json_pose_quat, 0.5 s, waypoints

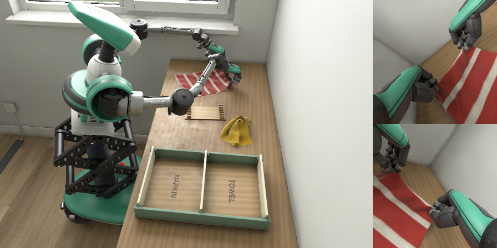R 743 40 46, 14 3 -99, 96 24 15, 0, tips 22 48 120, 19 62 126, 4 53 123, -12 51 122, -27 53 109. L 735 214 52, 14 -6 -99, -90 40 -16, 0, tips 16 -50 120, 21 -58 126, 5 -46 121, -13 -49 121, -27 -51 110. Base. Camera 96 -1254 975, 22 72 -66, 96 -28 0
{"right": {"position": [0.743, 0.040, 0.046], "rotation": [0.046, 0.615, 0.785, 0.057], "gripper": 0.000, "thumb": [0.022, 0.048, 0.120], "index": [0.019, 0.062, 0.126], "middle": [0.004, 0.053, 0.123], "ring": [-0.012, 0.051, 0.122], "little": [-0.027, 0.053, 0.109]}, "left": {"position": [0.735, 0.214, 0.052], "rotation": [0.043, -0.545, 0.835, -0.066], "gripper": 0.000, "thumb": [0.016, -0.050, 0.120], "index": [0.021, -0.058, 0.126], "middle": [0.005, -0.046, 0.121], "ring": [-0.013, -0.049, 0.121], "little": [-0.027, -0.051, 0.110]}, "base": [0.000, 0.000, 0.000]}

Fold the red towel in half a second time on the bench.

{"right": {"position": [0.753, 0.040, 0.036], "rotation": [0.037, 0.619, 0.783, 0.045], "thumb": [0.021, 0.074, 0.104], "index": [0.020, 0.035, 0.115], "middle": [0.005, 0.045, 0.119], "little": [-0.028, 0.053, 0.109]}, "left": {"position": [0.737, 0.215, 0.045], "rotation": [0.040, -0.545, 0.835, -0.063], "thumb": [0.020, -0.078, 0.102], "index": [0.019, -0.032, 0.114], "middle": [0.005, -0.044, 0.120]}}
